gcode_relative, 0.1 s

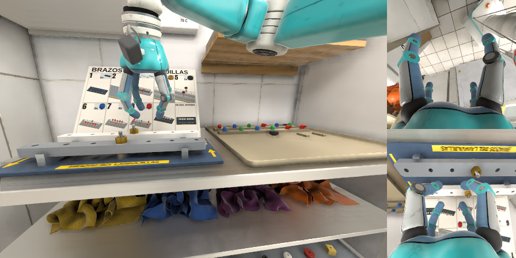R 443 -134 113, 28 -9 -96, 91 34 23, 49, tips 0 -31 123, 31 0 123, 0 31 123, -31 0 123. L 296 340 127, -1 0 -100, 0 -100 0, 126, tips 0 73 123, 73 0 123, 0 -73 123, -73 0 123. Base. Head -34 12. Camera 155 -52 127, 81 -55 -20, -56 -83 0

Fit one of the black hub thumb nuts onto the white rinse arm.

T1 G91 G1 X-7.4 Y-22.4 Z-0.8 A2.7 B-1.5 C0.7 S49.8
